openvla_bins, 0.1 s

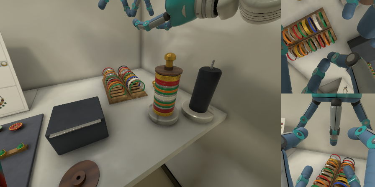R 15 -211 263, -72 -36 59, 49 33 81, 79, tips 0 -47 123, 46 0 123, 0 46 123, -46 0 123. L -27 -235 315, -2 86 51, 68 39 -62, 0, tips 0 8 123, 87 0 116, 0 -5 122, -89 0 115. Base. Head 34 31. Camera 1064, 0 -85 -52

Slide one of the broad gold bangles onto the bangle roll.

130 129 126 128 128 128 160 128 128 128 128 128 128 128 128 128 128 128 128 127 138 144 127 135 134 37 128 128 128 128 128 128 128 128 128 128 128 128 128 128 128 128 128
